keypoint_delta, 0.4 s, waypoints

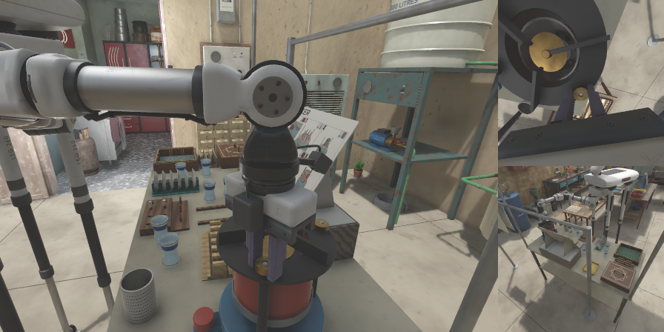R 26 244 274, 1 100 0, 70 0 -71, 25. Base. Camera 471, 1 35 94, 100 -2 0

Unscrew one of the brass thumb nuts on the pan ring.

R500500500511500464488500536 B500500500
